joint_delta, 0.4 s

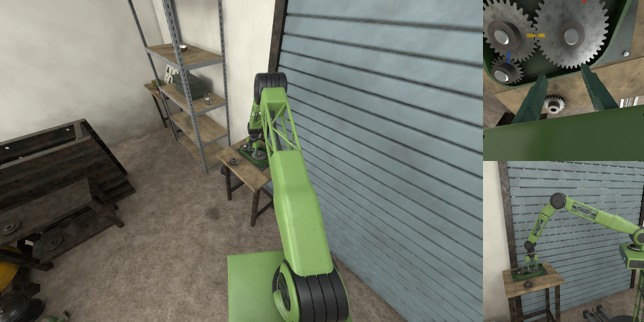R joints -1 64 87 0 29 57, 968 14 79, 0 0 -100, -84 -55 0, 60. Torso joints 855. Base. Head -5 46. Camera 21 188 977, 69 -6 -72, -9 -100 0

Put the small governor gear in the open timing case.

R436497508500493330500 B500500500 E500500
